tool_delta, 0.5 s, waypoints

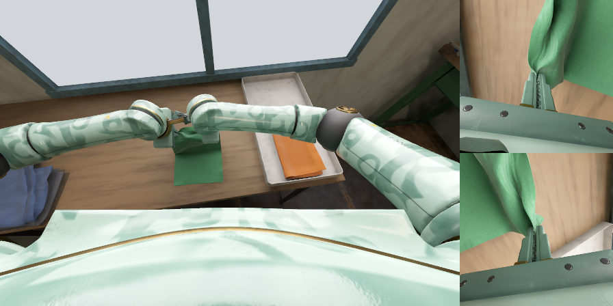R -62 504 337, -4 91 42, -5 -42 90, 3. L -193 503 321, -1 91 42, 5 42 -90, 3. Base. Head 0 64. Camera 1404, 0 90 44, 100 0 0

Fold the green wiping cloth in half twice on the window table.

R498471495495500500497 L500528495505501500497 B500500500
